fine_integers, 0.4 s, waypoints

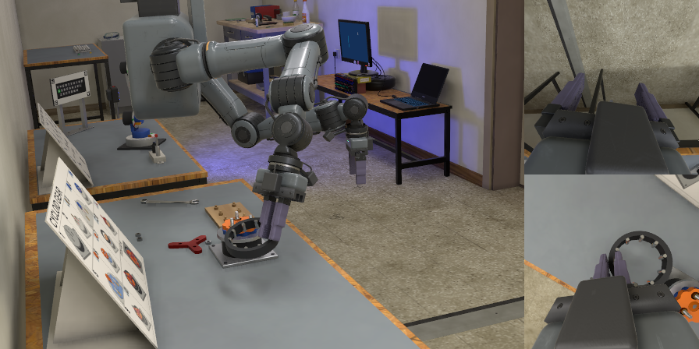R 230 -731 975, -30 -37 -88, -81 59 3, 14. L 539 -4 855, 0 0 -100, 0 -100 0, 94. Base. Camera 168 -2047 1488, 4 96 -28, 100 -6 -7
22975,-73106,97456,12247,-23787,2733,1389,53929,-427,85468,-31405,-1,8,9400,0,0,0

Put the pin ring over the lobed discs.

20392,-63384,98232,6623,-24097,1449,45,53937,-443,85482,-31417,0,2,9400,6,13,-2
